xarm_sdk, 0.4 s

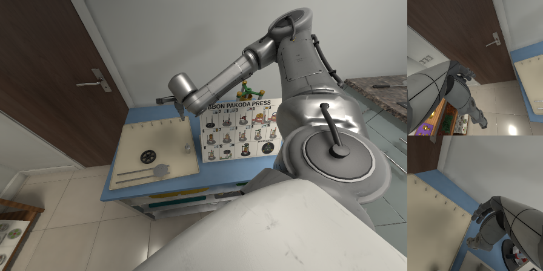R 598 -246 190, 0 0 -100, 93 -38 0, 46, tips 14 20 134, 26 82 135, 7 82 135, -11 43 71. L 583 315 464, 0 0 -100, -100 0 0, 104, tips 9 10 133, 25 -112 135, 7 -113 135, -11 -113 131. Base. Head -35 50. Camera 119 -43 642, 52 -37 -77, -57 -82 0
right.set_servo_cartesian([597.7, -246.3, 190.4, -180.0, 0.2, 67.8])
right.set_gripper_position(375)
right.move_thumb(13.6, 19.9, 133.8)
right.move_index(25.9, 81.6, 135.2)
right.move_middle(7.2, 82.1, 134.9)
right.move_ring(-10.6, 43.5, 71.3)
left.set_servo_cartesian([583.0, 314.9, 464.5, 179.8, 0.0, -89.9])
left.set_gripper_position(850)
left.move_thumb(8.8, 9.9, 133.1)
left.move_index(24.9, -112.5, 134.8)
left.move_middle(6.5, -112.6, 135.3)
left.move_ring(-11.3, -113.2, 131.3)
base.move(0.0, 0.0, 0.0)
head.move(-35.0, 50.4)

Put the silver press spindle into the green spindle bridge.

right.set_servo_cartesian([518.8, -215.8, 124.0, -179.7, -0.1, 70.1])
right.set_gripper_position(377)
right.move_thumb(13.1, 20.3, 133.8)
right.move_ring(-10.6, 43.5, 71.4)
left.set_servo_cartesian([582.5, 314.1, 464.8, 179.8, 0.0, -89.9])
base.move(0.0, 0.1, 0.0)
head.move(-34.9, 50.4)
